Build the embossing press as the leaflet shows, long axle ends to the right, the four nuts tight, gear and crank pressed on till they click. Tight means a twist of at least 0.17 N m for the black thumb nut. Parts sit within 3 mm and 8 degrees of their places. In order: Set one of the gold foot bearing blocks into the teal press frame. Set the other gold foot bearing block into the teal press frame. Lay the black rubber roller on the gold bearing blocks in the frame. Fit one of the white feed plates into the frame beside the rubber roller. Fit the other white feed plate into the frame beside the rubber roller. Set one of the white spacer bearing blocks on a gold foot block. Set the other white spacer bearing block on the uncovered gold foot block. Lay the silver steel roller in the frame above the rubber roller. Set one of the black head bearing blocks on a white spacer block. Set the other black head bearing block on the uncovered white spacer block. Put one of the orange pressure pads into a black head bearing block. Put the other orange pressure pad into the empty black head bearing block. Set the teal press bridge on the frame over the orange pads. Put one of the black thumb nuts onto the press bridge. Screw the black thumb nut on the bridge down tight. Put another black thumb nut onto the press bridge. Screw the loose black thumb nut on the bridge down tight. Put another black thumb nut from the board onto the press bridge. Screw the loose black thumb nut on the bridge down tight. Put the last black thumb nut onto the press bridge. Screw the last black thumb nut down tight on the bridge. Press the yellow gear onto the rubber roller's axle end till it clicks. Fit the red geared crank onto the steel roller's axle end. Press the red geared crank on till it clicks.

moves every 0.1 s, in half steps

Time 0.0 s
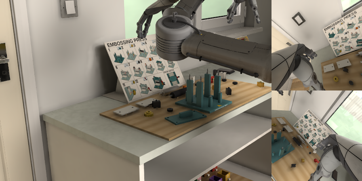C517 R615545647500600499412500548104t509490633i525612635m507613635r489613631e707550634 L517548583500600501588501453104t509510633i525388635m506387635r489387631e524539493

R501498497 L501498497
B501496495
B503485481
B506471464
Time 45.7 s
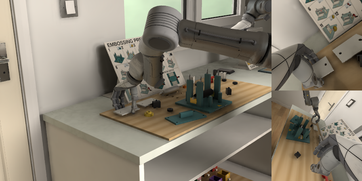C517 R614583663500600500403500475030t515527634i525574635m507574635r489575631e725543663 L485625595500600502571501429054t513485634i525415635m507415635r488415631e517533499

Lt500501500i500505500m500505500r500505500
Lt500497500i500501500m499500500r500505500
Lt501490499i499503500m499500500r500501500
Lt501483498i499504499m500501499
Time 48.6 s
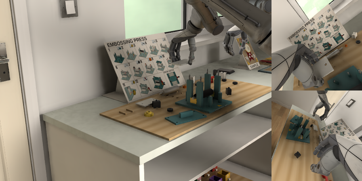C517 R614583663500600500403500475030t515527634i525574635m507574635r489575631e725543663 L549582620500600502571501430051t513484634i525417636m506416635r488417631e539499524

L556574521t500484498i499508499e507538568
L524596509t500484498e489558553
L506596499t500484498e481564539
L502580496t500484498e482556529
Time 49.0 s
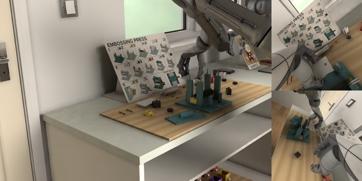C517 R614583663500600500403500475030t515527634i525574635m507574635r489575631e725543663 L557598624500600501571501429051t513484634i525417636m506416635r488417631e538509536

L501558497t500484498e487544521
L499536498t500484498
L499518498t500484498
Lt500484498
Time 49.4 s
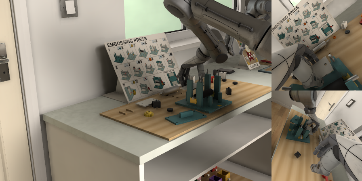C517 R614583663500600500403500475030t515527634i525574635m507574635r489575631e725543663 L557610624500600501571501429051t513484634i525417636m506416635r488417631e537515539

Lt500484498
Lt500484498
Lt500484498
L503500498499500503500t500484498
L506502499498502504500t500484498
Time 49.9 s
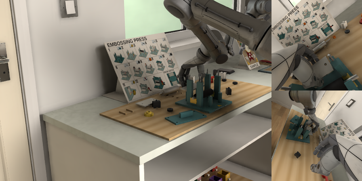C517 R614583663500600500403500475030t515527634i525574635m507574635r489575631e725543663 L558611624499600501571501429051t513484634i525417636m506416635r488417631e537516539

L503504498t500484498
L501504497t500484498
L500506496t500484498
L500506496t500484498
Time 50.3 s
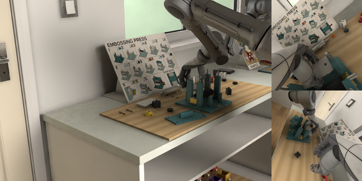C517 R614583663500600500403500475030t515527634i525574635m507574635r489575631e725543663 L558612624499600500570501429051t513484634i525417636m506416635r488417631e537516540

L501504497t500485498
Lt500485498
Lt500485498
Lt500485498
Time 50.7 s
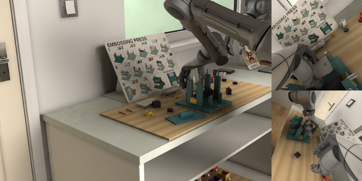C517 R614583663500600500403500475030t515527634i525574635m507574635r489575631e725543663 L558612624499600500570501429052t513484634i525417636m506416635r488417631e537517540

Lt500488499i500507499m500504499
Lt500496500i500502500m500501500r500501500
Lt500501500i500499500m500499500r500499500
hold
Lt500501500i500499500m500499500r500499500
Lt500501500m500499500r500499500
Lt500503500i500497500m500497500r500496500
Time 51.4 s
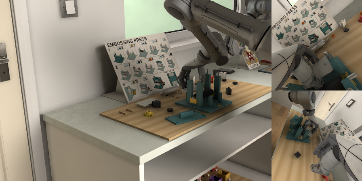C517 R614583663500600500403500475030t515527634i525574635m507574635r489575631e725543663 L558612624499600500570501429056t513486634i525414636m506414636r488415631e537517540

Lt499504500i500496500m500496500r500495500
hold
Lt500501500r500497500
hold
hold
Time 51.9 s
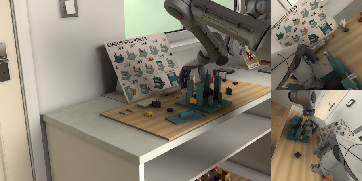C517 R614583663500600500403500475030t515527634i525574635m507574635r489575631e725543663 L558612624499600500570501429062t512489634i525411636m506410636r488410631e537517540

L500496496
L498482497
L498462497t500499500
L499442498e514460487
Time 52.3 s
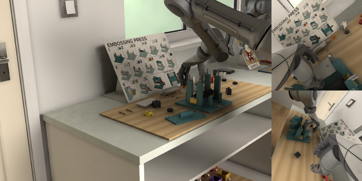C517 R614583663500600500403500475030t515527634i525574635m507574635r489575631e725543663 L557609624499600500570501429062t512489634i525410636m506410636r488410631e537514539

L496428498500498500500t500501500i500498500m500498500r500498500
L474428492t499504500i500496500m500496500r500496500
L448438486500496500500
L422462481
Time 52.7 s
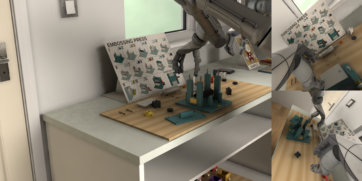C517 R614583663500600500403500475030t515527634i525574635m507574635r489575631e725543663 L550593622499600501572501430069t512491634i525407636m506407636r488406631e538505531

L405484477500496500500e474504452
L400494475502496499500e475510457
L403496476502496499500e476514459
L406504474500496500500e475520466
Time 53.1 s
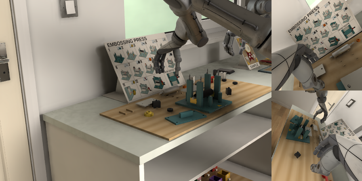C517 R614583663500600500403500475030t515527634i525574635m507574635r489575631e725543663 L531592618500600501573501432069t512492634i525407636m506406636r488406631e532507520

L409514475501496502500e476526470
L415534478503496501500e475536480
L428556480502496499500e474546492
L454568485500496500500e477548504
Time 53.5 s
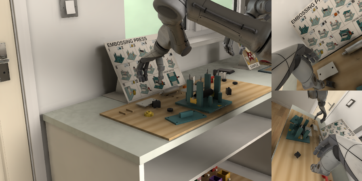C517 R614583663500600500403500475030t515527634i525574635m507574635r489575631e725543663 L511602613500600501575500434069t512492634i525407636m506406636r488406631e527514515

L479570492e479550512
L496554498503498501500e486542515
L503536501e494526513
L503518501e497516511
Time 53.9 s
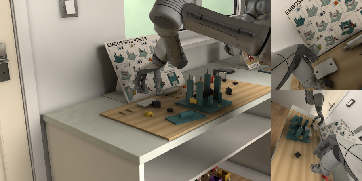C517 R614583663500600500403500475030t515527634i525574635m507574635r489575631e725543663 L510612613500600502576501435069t512492634i525407636m506406636r488406631e524521517

Le499510505
hold
hold
L500514512
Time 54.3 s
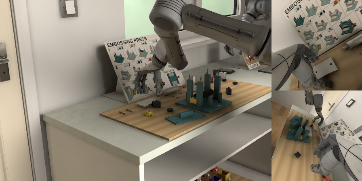C517 R614583663500600500403500475030t515527634i525574635m507574635r489575631e725543663 L510613613500600502576501435069t512492634i525407636m506406636r488406631e524522517

L498530524
L496538525
L498538520
L502532511501500502500
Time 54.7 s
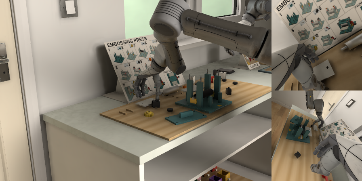C517 R614583662500600500403500475030t515527634i525574635m507574635r489575631e725543663 L509619619501600501576500435075t511498633i525407636m506406636r488406631e524527523

L503540501i500501500m500502500r500502500
L500542500t501492501i500504500m500505500r500505500
hold
Lt501493501i500504500m500505500r500505500
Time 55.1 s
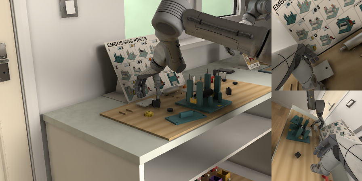C517 R614583662500600500403500474030t515527634i525574635m507574635r489575631e724543663 L509619620502600499576497435073t510499633i525410636m506411636r488410631e525527526

Li500504500m500505500r500505500
Lt501493501i500505500m500506500r500505500
L498538492t500497501i500505500m500506500r500505500
Lt500498501i500505500m500506500r500505500
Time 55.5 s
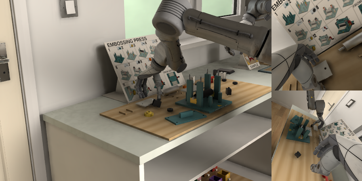C517 R614583663500600500403500475030t515527634i525574635m507574635r489575631e724543663 L510620621503600498576497435070t510503633i525416636m506418636r488416631e525527527

Li500506500m500506500r500505500
Lt500497501i500506500m500506500r500505500
L492532486t500497501i500506500m500506500r500505500
Lt500497501i500506500m500506500r500505500
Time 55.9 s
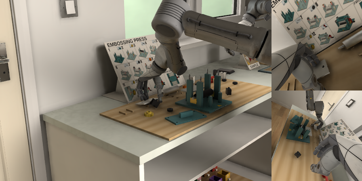C517 R614583663500600500403500475030t515527634i525574635m507574635r489575631e724543663 L510622620502600498577497436066t509506633i525422636m506425635r488422631e525529527

Li500506499m500504500r500505500
Li500506500m500501500r500505500
Lt500498500i499502499m500502499r500501500
Lt500493501i499504499m500503499r500501500
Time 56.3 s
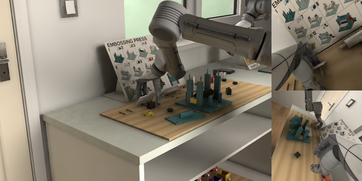C517 R614583663500600500403500475030t515527634i525574635m507574635r489575631e725543663 L509624620499600502576502435062t510503634i525426636m507423636r488425632e523531525

Lt500493501r500502499
Lt500495501r500502499
Lt499497500
Lt499499500r500501500
Lt499499500
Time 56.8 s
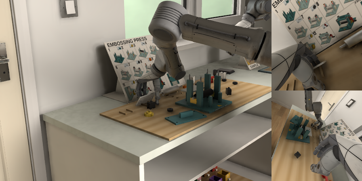C517 R614583663500600500403500475030t515527634i525574635m507574635r489575631e725543663 L509624620499600502576502435056t511497635i525426635m507424636r488425631e523531525

Lt499500500r500501500
Lt499500500
Lt499500500
Lt499500500
Lt499500500
Lt499500500
Lt499500500
Lt499499500
Lt499499500
Lt499499500
Lt499500500
Lt499500500
Lt499500500
Lt499500500
Lt499500500
Lt499500500
Lt499500500
Lt499499500
Lt499499500
Lt499499500
Lt499500500
Lt499500499
Lt499500499
Lt499500500
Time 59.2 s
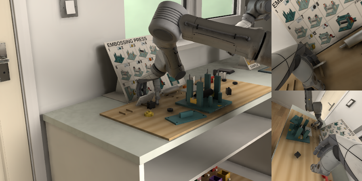C517 R614583663500600500403500475030t515527634i525574635m507574635r489575631e725543663 L509624620499600502576502435055t511496635i525426635m507424636r488425631e523531525

Lt499500500
Lt499500500
Lt499500500
Lt499500500
Lt499500500
Lt499499500
Lt499500500
Lt499500500
Lt499500500
Lt499499500
Lt499499500
Lt499500500
Lt499500500
Lt499500500
Lt499500500
Lt499500500
Lt499500500
Lt499499500
Lt499499500
Lt499499500
Lt499500500
Lt499500500
Lt499500499
Lt499500499
Lt499500500
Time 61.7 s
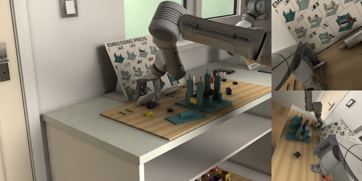C517 R614583663500600500403500475030t515527634i525574635m507574635r489575631e725543663 L509624620499600502576502435056t511497635i525426635m507424636r488425631e523531525

Lt499500500
Lt499500500
Lt499499500
Lt499500500
Lt499500500
Lt499500500
Lt499500500
Lt499500500
Lt499500500
Lt499499500
Lt499499500
Lt499499500
Lt499500500
Lt499500500
Lt499500500
Lt499500500
Lt499500500
Lt499500500
L503494494t499500500
L501476495t499499500e506480503
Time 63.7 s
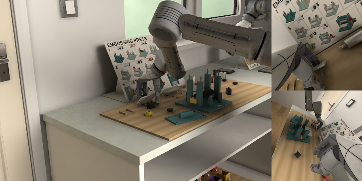C517 R614583663500600500403500475030t515527634i525574635m507574635r489575631e725543663 L509623620499600502576502435055t511497635i525428635m507424636r488426631e523531524

L501450497t499499500e512462500
L502424499t499499500i500502500e515450494
L503406498t499498500i500502500m500501500r500501500
L503396498500502500500t499506498i500500501m500502500r500502500
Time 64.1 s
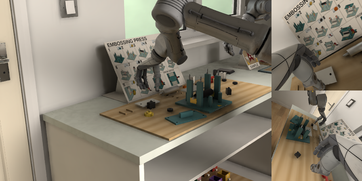C517 R614583663500600500403500475030t515527634i525574635m507574635r489575631e725543663 L509606620500600502576502435051t511496635i524431635m507427635r488427631e526520522

L514396496t500504498i500502500m500504500r500505500e522440487
L531400493497502499500t500502498i500503500m500504500e527438487
L552408490497504499500t501497499i500504500m500505500r500505500e527442487
L570422485500504500500t501494500i500503500m500505500r500505500e526448485
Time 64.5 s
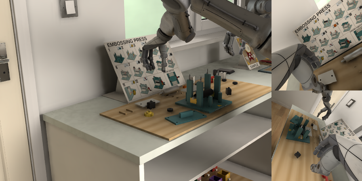C517 R614583663500600500403500475030t515527634i525574635m507574635r489575631e725543663 L518585619500600502575502433048t511497633i524434635m507432635r488432631e531507517

L583442479t501494500i500504500m500505500r500505500e525456488
L596464478499502498500t501493500i500504500m500505500r500505500e523464496
L605480478497504499500t501492500i500504500m500505500r500505500e522470506
L607494477t501491500i500504500m500505500r500505500e520476511
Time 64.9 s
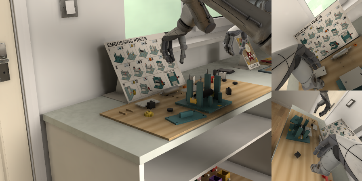C517 R614583663500600500403500475030t515527634i525574635m507574635r489575631e725543663 L539578614499600502573502432034t512489633i524439635m507439635r488439631e536498515

L608502474500504500500t502490501i500504500m500505500r500505500e522478515
L607502472499504498500t501491501i500504500m500505500r500505500
L606502471t501491500i500504500m500504500
L607504472499502498500t501491500i500504500m500503500
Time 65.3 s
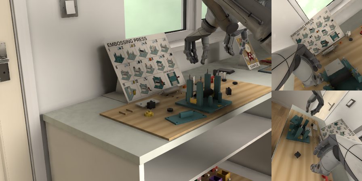C517 R614583663500600500403500475030t515527634i525574635m507574635r489575631e725543663 L559579609499600502572502431019t514479634i525443635m507444635r488444631e541493518

L601512475t501491500e534482538
L591534477497504499500t501492500e529494550
L570558480t501492500e513518557
L537582488t501493500e494544561
